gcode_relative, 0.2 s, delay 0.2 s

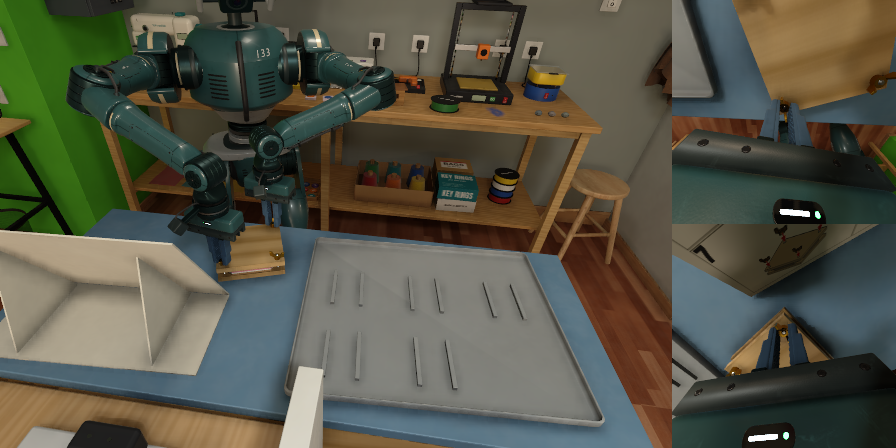R 552 -97 57, 2 0 -100, -54 -84 -1, 13. L 438 28 58, 0 0 -100, -53 -85 0, 13. Base. Camera 1229 -26 620, -78 21 -59, 25 97 3

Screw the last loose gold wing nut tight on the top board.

T1 G91 G1 X1.0 Y0.6 Z0.9 A0.5 B0.0 C-23.2 S52.2
T2 G91 G1 X-0.9 Y0.0 Z0.0 A0.0 B0.0 C-23.2 S52.1
